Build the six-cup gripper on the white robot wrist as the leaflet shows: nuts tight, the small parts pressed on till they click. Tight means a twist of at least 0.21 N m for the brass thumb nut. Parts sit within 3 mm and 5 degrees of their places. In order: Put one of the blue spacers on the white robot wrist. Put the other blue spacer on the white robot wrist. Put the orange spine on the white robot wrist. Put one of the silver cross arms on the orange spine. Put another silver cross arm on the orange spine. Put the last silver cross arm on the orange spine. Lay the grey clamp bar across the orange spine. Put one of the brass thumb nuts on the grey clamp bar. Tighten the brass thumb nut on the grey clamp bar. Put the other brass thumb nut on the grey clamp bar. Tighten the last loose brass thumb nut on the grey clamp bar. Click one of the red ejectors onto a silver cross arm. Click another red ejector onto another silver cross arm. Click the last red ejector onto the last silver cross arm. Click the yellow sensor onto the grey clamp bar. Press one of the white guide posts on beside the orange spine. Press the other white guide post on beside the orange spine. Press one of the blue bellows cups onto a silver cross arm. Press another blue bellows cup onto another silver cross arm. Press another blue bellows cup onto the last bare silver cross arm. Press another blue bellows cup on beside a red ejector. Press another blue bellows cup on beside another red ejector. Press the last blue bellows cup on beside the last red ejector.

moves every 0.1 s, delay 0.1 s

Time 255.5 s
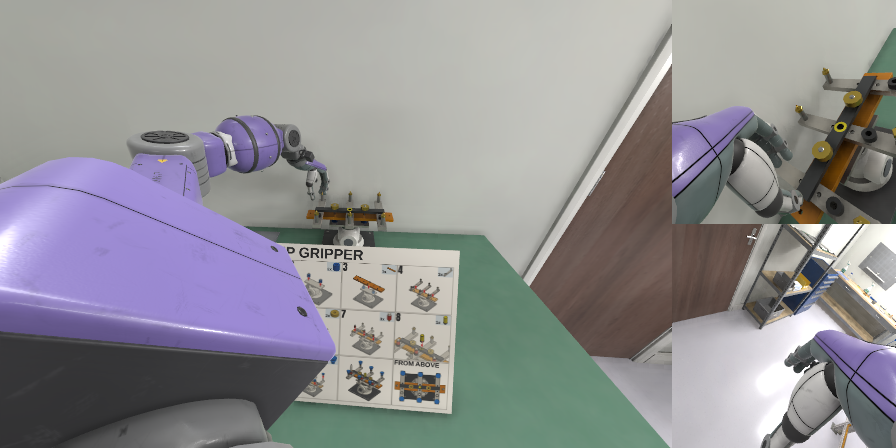C532 R616511163500600500596500529096t515488623i521606624m504606625r487607622e546507115 L486577423502600503444503417036t515479624i524427625m506427626r490460566e439528337 E563532

B511490556
B512488566
B514487573
B514487575
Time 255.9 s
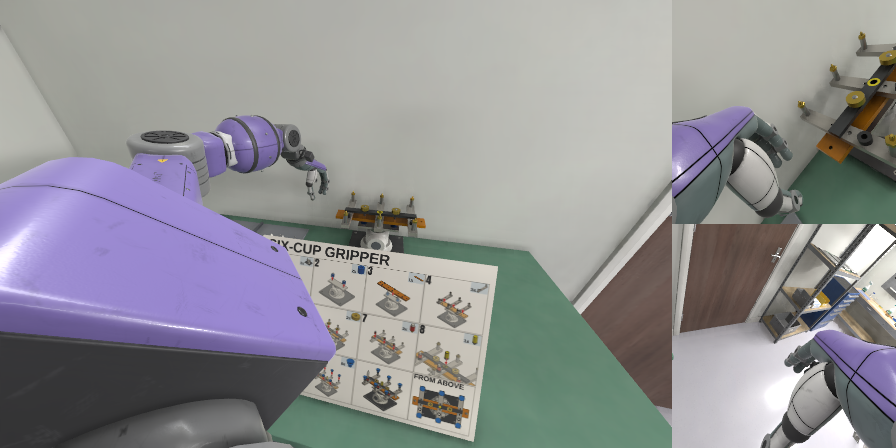C532 R616511163500600500596500529096t515488623i521606624m504606625r487607622e544507114 L486577423502600503444503417036t515479624i524427625m506427626r490460566e440528338 E563532

B514487575
B513488573
B512489566
B510490557
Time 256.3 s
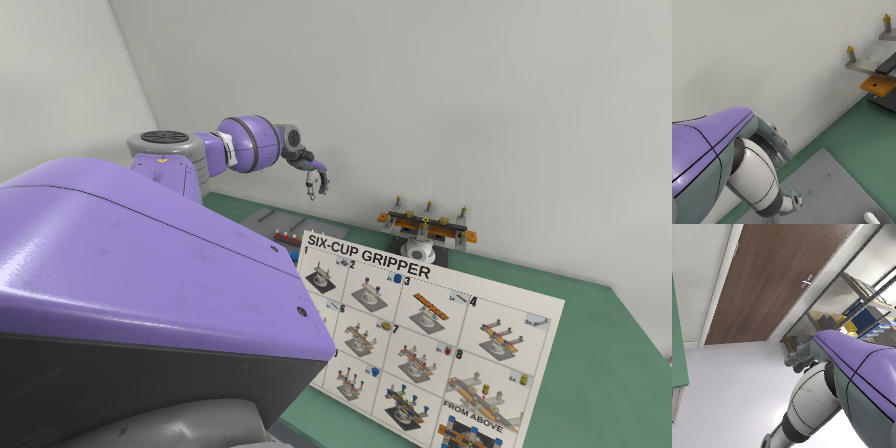C532 R616511163500600500596500529096t515488623i521606624m504606625r487607622e544507114 L486577423502600503444503417036t515479624i524427625m506427626r490460566e439528338 E563532

B508492543
B505495530
B503497515
hold
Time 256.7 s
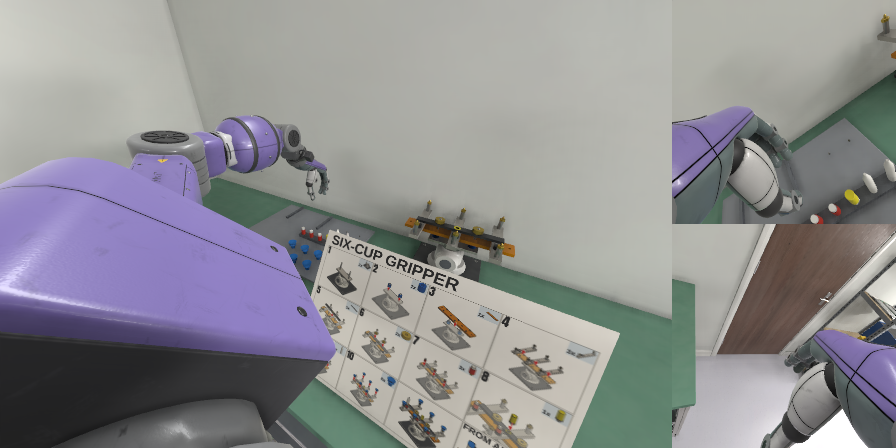C532 R616511163500600500596500529096t515488623i521606624m504606625r487607622e546507116 L486577423502600503444503417036t515479624i524427625m506427626r490460566e438528337 E563532

hold
hold
hold
hold
L501504500t500498500i500503500m500503500
